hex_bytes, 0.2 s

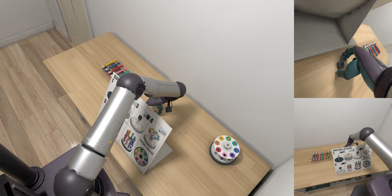R 40 974 664, 0 100 0, -97 0 23, 42, tips 15 18 124, 24 75 125, 6 75 125, -10 40 66, -21 39 59. Base. Camera 1836, 0 79 62, 100 0 0

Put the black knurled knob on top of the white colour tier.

8008008008008008008F7800800800800800800800800800800800800800800800800800800
